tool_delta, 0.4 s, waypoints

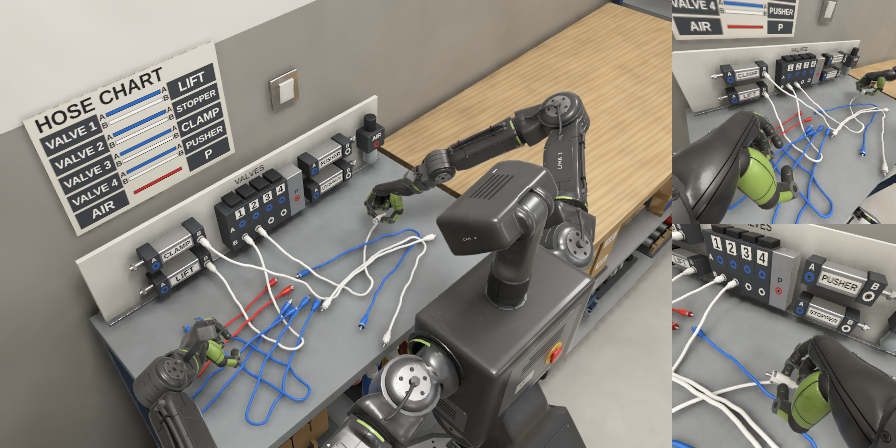R 68 1085 1116, -29 89 -35, -76 0 65, 2, tips 18 34 106, 19 57 108, 6 45 63, -10 43 56, -22 41 51. L -229 966 663, 59 74 31, 46 1 -89, 14, tips 17 -26 107, 17 -68 108, 7 -44 74, -10 -41 66, -21 -39 60. Base. Camera 1147, -3 70 72, 100 4 0

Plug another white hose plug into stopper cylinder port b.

R490530503478500545498t502517490i503484489m500499501r500500500l500500500 L500500500500500500501i500500500m500500500l500500500 B500500500
